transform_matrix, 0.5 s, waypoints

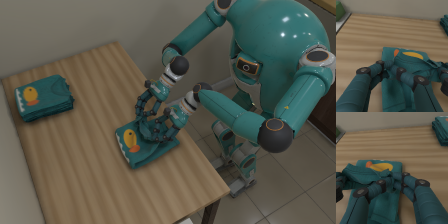R 568 -62 897, 74 7 -66, 5 -100 -4, 0, tips 0 -8 143, 12 9 145, -12 8 146. L 570 62 898, 74 -7 -67, -5 -100 5, 0, tips 0 5 143, 12 -5 145, -12 -8 145. Base. Camera 847 640 1793, -32 -56 -76, -87 49 0
right matrix: 0.666 0.054 0.744 0.568 0.003 -0.998 0.070 -0.062 0.746 -0.044 -0.665 0.897; gripper: 0.000; thumb: 0.000 -0.008 0.143; index: 0.012 0.009 0.145; middle: -0.012 0.008 0.146
left matrix: 0.667 -0.049 0.743 0.570 0.004 -0.998 -0.069 0.062 0.745 0.049 -0.665 0.898; gripper: 0.000; thumb: 0.000 0.005 0.143; index: 0.012 -0.005 0.145; middle: -0.012 -0.008 0.145
base: 0.000 0.000 0.000

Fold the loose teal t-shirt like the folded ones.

right matrix: 0.670 0.054 0.741 0.571 0.003 -0.998 0.070 -0.062 0.743 -0.044 -0.668 0.895; thumb: 0.000 0.000 0.139; index: 0.012 0.000 0.142; middle: -0.012 0.000 0.142
left matrix: 0.670 -0.048 0.741 0.574 0.004 -0.998 -0.069 0.062 0.742 0.049 -0.669 0.896; thumb: 0.000 -0.004 0.139; index: 0.012 0.002 0.142; middle: -0.012 0.001 0.141
base: -0.009 0.000 0.000
